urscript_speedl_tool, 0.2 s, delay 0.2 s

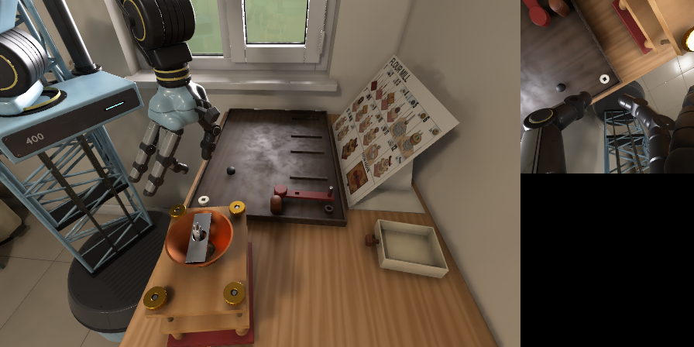R -162 345 447, -1 100 -2, -66 -2 -75, 42, tips 0 -37 176, 30 123 159, 0 28 178, -30 122 160. Camera 1364, -2 66 75, 100 3 0

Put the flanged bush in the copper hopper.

speedl(in_tool([-0.014, -0.011, 0.130, 0.00, 0.02, 0.33]), a=5)
rq_move(199)
set_thumb([0.000, 0.016, -0.004])
set_index([0.000, 0.000, 0.000])
set_middle([0.000, -0.004, 0.000])
set_ring([0.000, 0.000, 0.000])
